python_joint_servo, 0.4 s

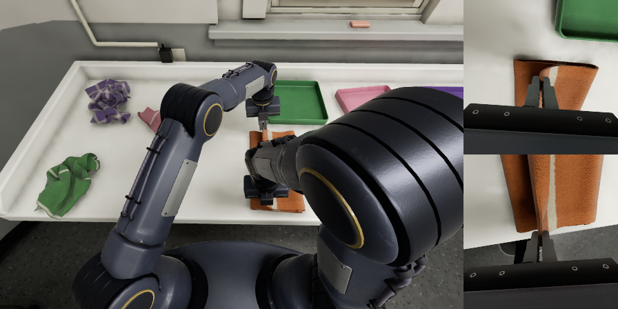R joints -75 38 -51 131 7 37 23, 289 -102 70, -1 -14 -99, -3 -99 14, 5. L joints -33 72 -11 47 0 68 27, 581 -116 68, -1 -14 -99, -4 -99 14, 4. Torso joints 529. Base. Head 0 56. Camera 44 -1 681, 56 0 -83, 0 -100 0
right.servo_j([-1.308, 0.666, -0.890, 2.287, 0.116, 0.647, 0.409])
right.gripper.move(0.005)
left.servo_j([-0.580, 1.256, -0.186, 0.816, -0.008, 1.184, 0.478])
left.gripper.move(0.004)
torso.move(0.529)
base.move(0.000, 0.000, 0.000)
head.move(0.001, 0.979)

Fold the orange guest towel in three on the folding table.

right.servo_j([-1.381, 0.870, -0.862, 2.198, 0.117, 0.731, 0.531])
right.gripper.move(0.003)
left.servo_j([-0.464, 1.190, -0.090, 0.968, 0.072, 1.003, 0.352])
left.gripper.move(0.002)
head.move(0.000, 0.979)
